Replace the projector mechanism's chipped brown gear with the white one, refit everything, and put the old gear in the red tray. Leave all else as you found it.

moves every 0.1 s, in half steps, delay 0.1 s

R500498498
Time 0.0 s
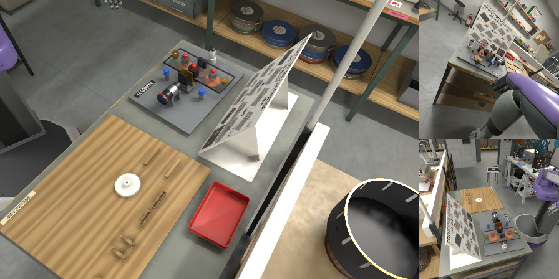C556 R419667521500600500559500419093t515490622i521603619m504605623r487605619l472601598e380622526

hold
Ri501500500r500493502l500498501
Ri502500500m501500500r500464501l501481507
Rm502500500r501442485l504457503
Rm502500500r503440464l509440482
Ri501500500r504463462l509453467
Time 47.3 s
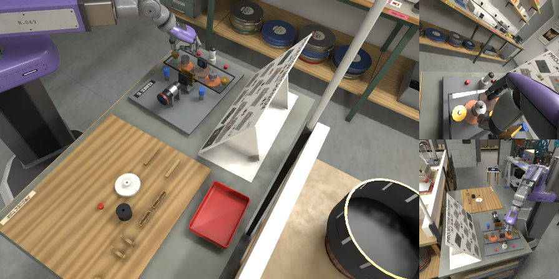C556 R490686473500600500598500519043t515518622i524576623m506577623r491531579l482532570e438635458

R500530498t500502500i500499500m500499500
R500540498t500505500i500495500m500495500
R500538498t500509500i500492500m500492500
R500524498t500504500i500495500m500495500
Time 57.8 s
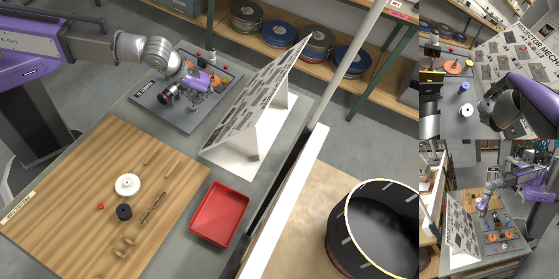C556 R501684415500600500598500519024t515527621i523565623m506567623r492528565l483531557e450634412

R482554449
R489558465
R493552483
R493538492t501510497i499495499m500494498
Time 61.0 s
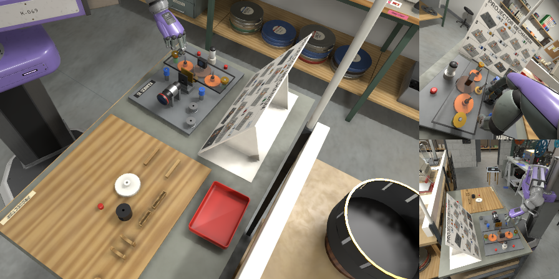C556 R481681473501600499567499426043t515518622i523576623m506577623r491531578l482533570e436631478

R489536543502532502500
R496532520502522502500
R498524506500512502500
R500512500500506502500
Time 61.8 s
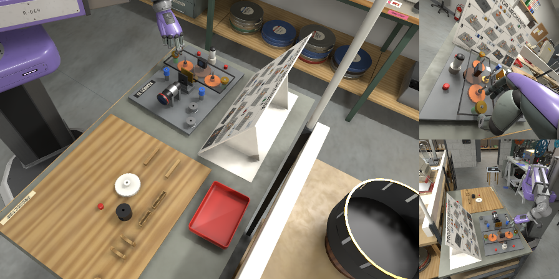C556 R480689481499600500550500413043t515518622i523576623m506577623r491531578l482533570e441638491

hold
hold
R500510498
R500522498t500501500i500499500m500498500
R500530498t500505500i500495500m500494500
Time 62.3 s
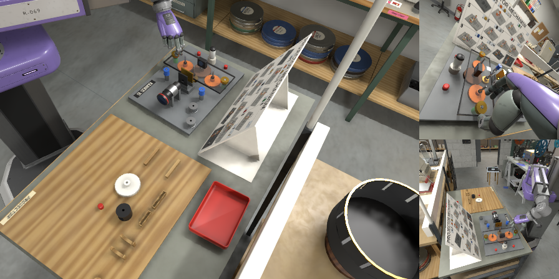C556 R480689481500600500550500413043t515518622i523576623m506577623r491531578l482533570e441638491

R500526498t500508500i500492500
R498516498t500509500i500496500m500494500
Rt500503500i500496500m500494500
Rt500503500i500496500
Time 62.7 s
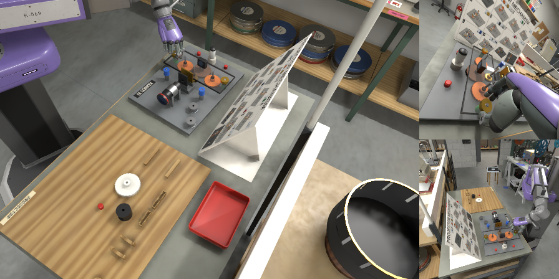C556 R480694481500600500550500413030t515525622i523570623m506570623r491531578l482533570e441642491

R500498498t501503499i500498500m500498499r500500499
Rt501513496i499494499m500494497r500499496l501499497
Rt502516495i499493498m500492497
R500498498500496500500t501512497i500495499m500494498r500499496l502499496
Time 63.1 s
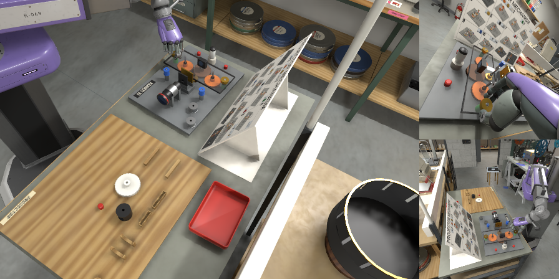C556 R480695481500600500550500413023t515528621i523566623m506566622r491531576l482532568e441642491

R500498498500476500500t502514496i500494499m500494498r500499496l502500496
R500498498500450500500t502515495m500493498r500499496l502500496
R500498498500424500500t502517495i499493499m500492498r500499496l501499496
R500498498500406498500t501518494i499493498m500491497r500499496l500499496
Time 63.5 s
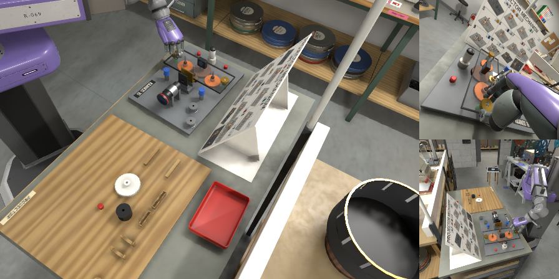C556 R480695481499600500567500426022t516528621i524565623m506565622r492530572l484531563e438642488

R500498498502394498500t501519494i499492498r500499496l500499496
R500498498502392500500i499493498r500499496
R500498498502392500500t500517494m500493497r500499496l501500498
R500498498502392498500t500515495i498494499r500500496
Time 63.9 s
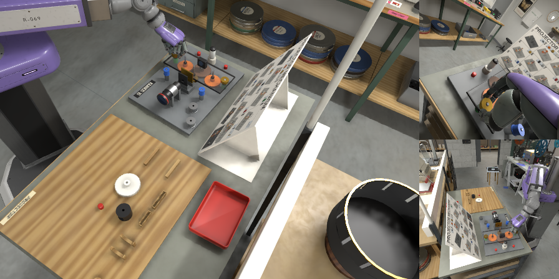C556 R480695481499600499599501486021t516529622i524565622m506565622r492528568l483530558e429642474

R500498496504392498500t500514496i499495499m500494498l500501499
R502498496504394500500r500500497
R502498498502392500500t499513496r500500497
R502498498502390500500t498511496m500494498
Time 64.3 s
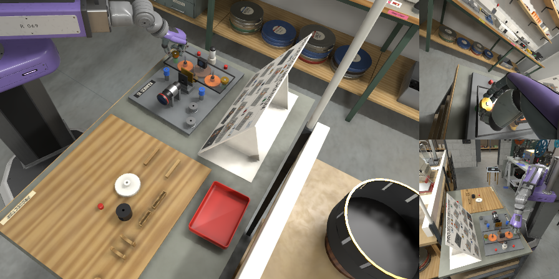C556 R480694481499600499584501555022t517529622i524565623m506565622r492528565l483531557e433642458

R500498498502392500500t498511497i499495499m500495499r500501498
R502498498502394502500t498508498i499496499m500496499
R500498498502406502500t499503500i500499500m500499500r500500499
R502498498502430502500t500499500i500501500m500500499r500499500
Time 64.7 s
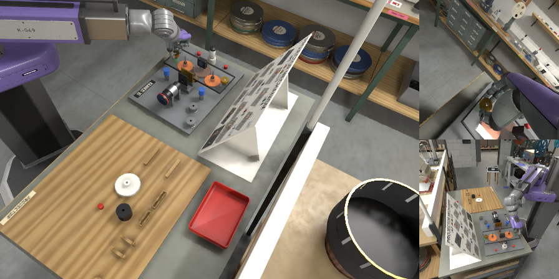C556 R480694480501600499527501596022t517529622i524566623m506565623r492529564l483531556e448642450

R500498498502484502500m500501500
R498500498502538502500t500499500
R496500498500584502500t500499500i499500500m500501500
R498500498500608500500t500497500i500502500m500503500
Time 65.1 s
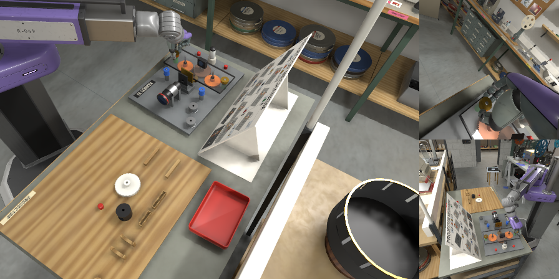C556 R480695480500600500525500597025t517527622i525568623m506567623r492528565l483531557e454642449

R498498500500622500500t499494500i500507500m500507500r500500503l500499504
R498496500500624498500t499494500m500507500r499501506l499500505
R498496502500620498500t499496500i499504500m501505500r499501506l499501509
R500496502498618496500r499503507l500501508
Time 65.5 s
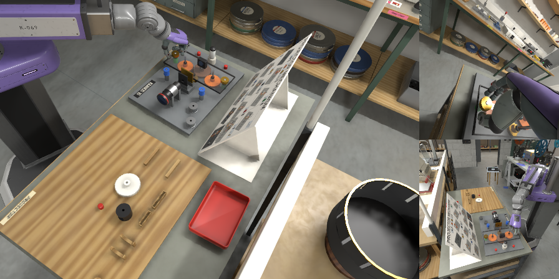C556 R480695480498600500587502549038t516521622i524574623m506574623r492528569l482531561e436642455

R500496502498620496500l500501505
R498496502498624498500r500502504
R498496500498624498500r500501503l500501502
R500496498498624498500t499502500i500499500m500499500l500501504
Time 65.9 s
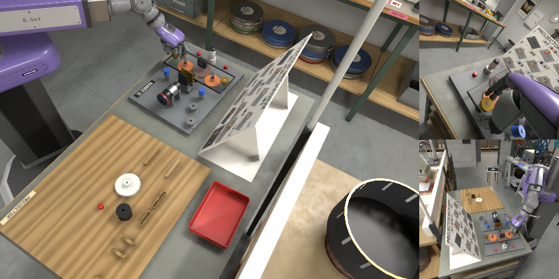C556 R480695481499600501596502471039t516520622i524575623m507575623r491531576l482532567e429642472

R502496496496624498500t499505500i500495500m499496500
R502498498498624500500
R502498500496608502500t500504500i500495500m500495500
R500498500498584502500t500504500i500495500m500496500
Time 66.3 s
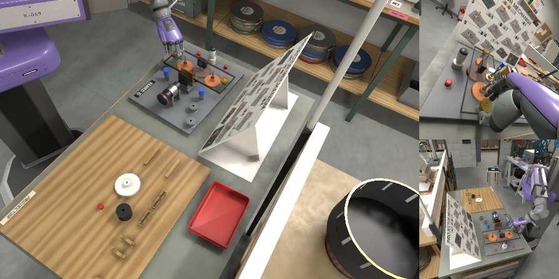C556 R480694480501600501544501410031t515525622i524570623m506570623r491532578l482532570e440642489

R500498498498528502500t500501500i500498500m500499500
R498498498498470502500t501505498i500498499m500499499r500499499l501500500
R498498498498420502500t502513496i499495499m500495498r500499496l501499497
R498498498500392500500t502522493i499491498m500491497l501499496
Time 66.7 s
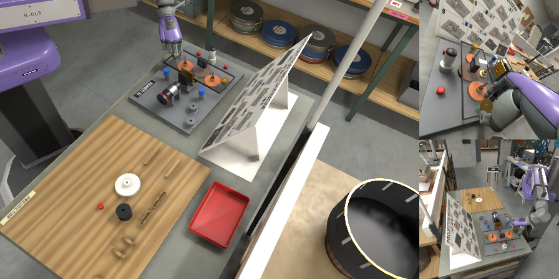C556 R480694481500600500536500407026t515526622i523566623m506567622r491531578l482532570e446642494

R498498496500380500500t502521493i499490498m499491497r500499496l502499496
R498498496500378500500t501522492i499490498m499490497r500499496l502500496
R500498496502376500500i499489498r500499496l502500496
R500498496502376498500i498489497r500499496l501499496
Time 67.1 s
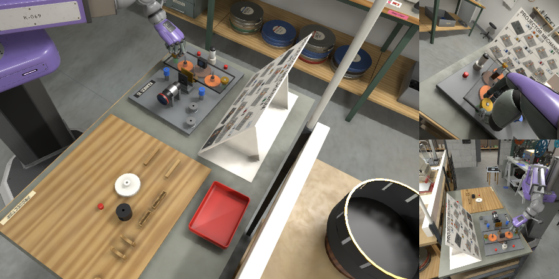C556 R480694481499600499592501460021t517529621i524565623m505565622r492530573l483531564e432642480

R500498496502376498500r500499496l500499496
R500498496502380498500t498516495i499492498m501493498r500499496l500499496
R502498494502380500500t498514495i499493498m501494498r500499496
R502498496504378500500r500499496l500501498
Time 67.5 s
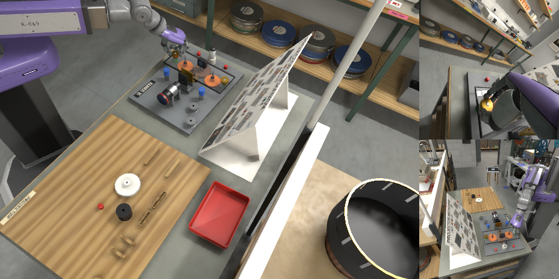C556 R480694481499600499592501539021t517529621i524565623m506565622r492529569l483530559e431642462

R502498496504374500500t497513496m500494498r500500496
R502498496504376500500t497511497i499494499m500495498
R502498498502390500500t499505499i500497500m500498499r500501500l500500501
R502498498502408502500t501500500i501500500m501500500r500500502l500499501
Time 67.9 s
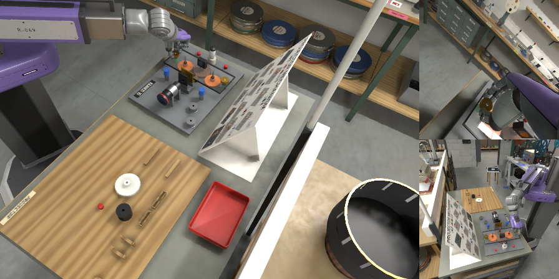C556 R480694480501600499535501594022t517529621i524566623m506566622r492529566l483531557e446642450

R500498498502442502500t500499500i500501500m500501500
R500498498502472502500
Rt499499500i499501500m500501500
Rt500498500i499502500m500502500
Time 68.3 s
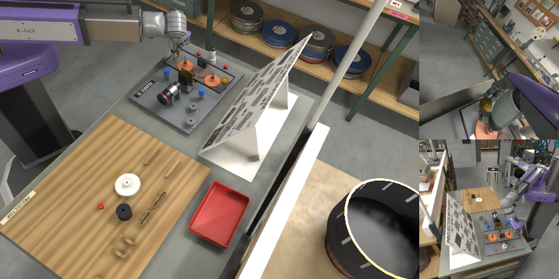C556 R480694480501600500501500600025t517528622i525568623m506568622r492528568l483530558e458642449

R498498500t499494500i500506500m500507500r500500502l500500502
Rt499493500i500507500m500507500r500502505l500501505
Rt498495500i500504500r499502507l500501510
R498498500r499502507l499502509
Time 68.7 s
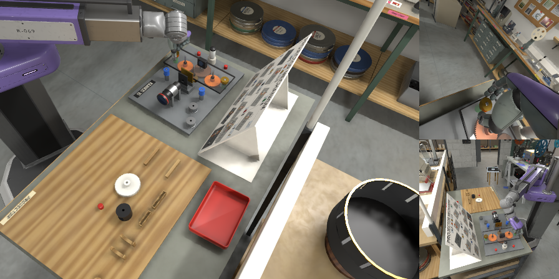C556 R480694480500600500501500600037t517522622i524574623m506574623r492529571l483531561e458642449

Rr500501503
R498498500r500501502
Rl500501502
Rr500500501
hold
R498498500500510500500l500500501
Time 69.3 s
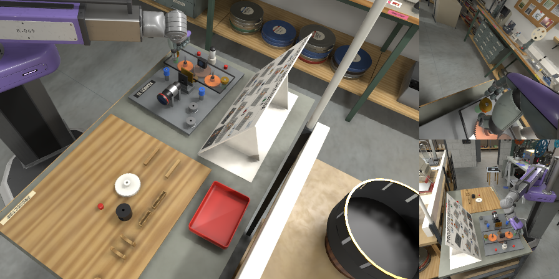C556 R480694481500600500501500600039t515521622i524575623m506575623r491531578l482532569e458642449

R500498500500536500500
R498498500500566500500
R498498500498596500500l500500501
R498498500500614500500
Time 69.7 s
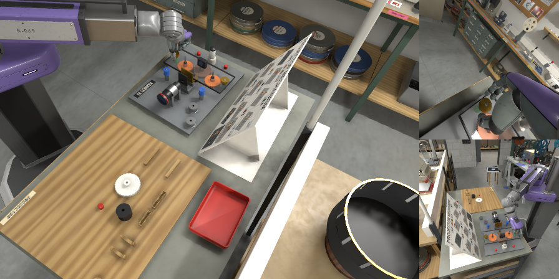C556 R480694481500600500522500597039t515521622i524575623m506575623r491531578l482532570e453642449

R498498500500624498500
R498498500500622496500
R498498500500622496500
R498498500500618496500
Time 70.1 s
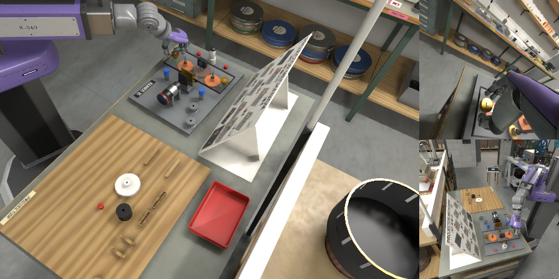C556 R480695481498600500585502553039t515521622i524575623m506575623r491531578l481532570e435642457

R500498500498620498500
R502496500498624498500
R502496500498624498500
R502496500496626498500t500502500i500497500m500498500
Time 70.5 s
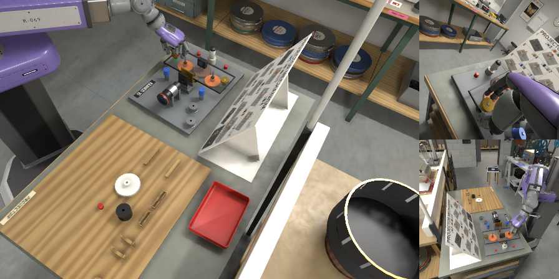C556 R480695481498600501597502475039t515521622i524575623m506575623r491531578l481532570e430642474

R502498496496626500500t500504501i500495500m500496501
R502498498498618500500t500504500i500495500
R500498498498602500500t500504500i500495500m500495500
R500498498498568502500t500505500i500496500m500495500
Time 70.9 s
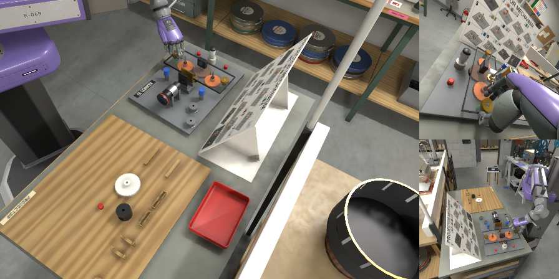C556 R480695481500600501547501412032t515524622i524570623m506571623r491531578l481532570e441642491

R500498498498510502500
R498498498498454502500t500501500m500499500l501500500
R496496498500410500500t500506498i499496499m500496498r500500498l501500499
R496498498500388500500t500513495i499493498m500493497r500499496l502499496
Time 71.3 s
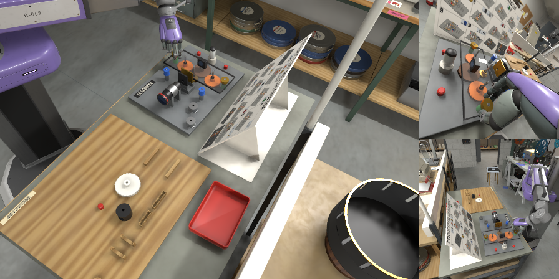C556 R481694481500600500533500406025t516527622i524566623m506568623r491531578l482532570e445642494

R498498498500378500500t500515495i499492498m500492497r500499496
R498496498500376498500t500518494i499491498m500492497r500499496l502499496
R498496498502376498500t501520492i498490497m500490496r500499496l501499496
R498498498502376498500t501521492r500499496l501499496
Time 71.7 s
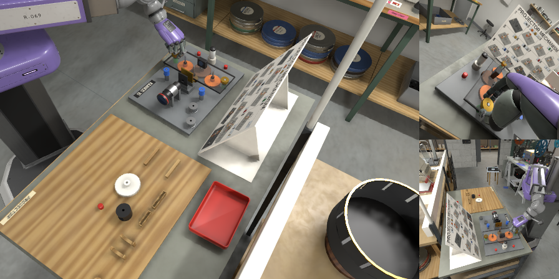C556 R480695481498600499590501457022t516528621i524565622m506566622r492530574l483531566e431642479

R500498496502380498500t501521492i498489497m499488496r500499496l501499496
R500496496502382498500t501521492r500499496l501500496
R502496496504380500500r500499496
R502496496504376500500t500521492m500489496r500499496
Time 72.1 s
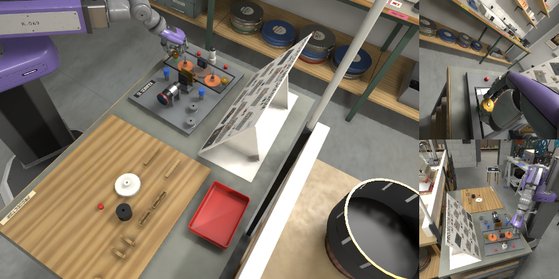C556 R480695481499600498593501535021t516529621i524564622m506566622r492529570l484530560e431642461

R504496496504376500500t500520493i499490498m500490496r500500496l500501498
R504496496504380500500t499514496i499494499m500494498r500500497l500500499
R504496498502394500500t500504499i500498500m500498500r500500501l500500501
R504496498502426502500t499500500i499500500m500501500
